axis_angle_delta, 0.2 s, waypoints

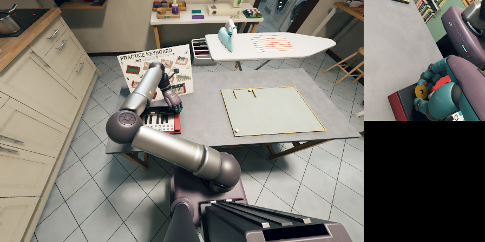R 434 152 79, -1 1 -100, -79 -61 1, 18, tips 15 30 124, 23 64 125, 5 61 124, -10 43 56, -22 42 51. Base. Head -4 60. Camera 7 151 667, 50 -4 -87, -8 -100 0

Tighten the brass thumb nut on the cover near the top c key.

position: 0.0 0.0 -0.1; rotation: 0.02 0.63 0.77 0.3; gripper: 0.4; thumb: 0.2 0.6 -0.1; index: -0.1 -0.5 -0.1; middle: 0.0 -0.2 -0.1; ring: 0.0 0.0 0.0; little: 0.1 0.0 0.1
base: 0.0 0.0 0.0
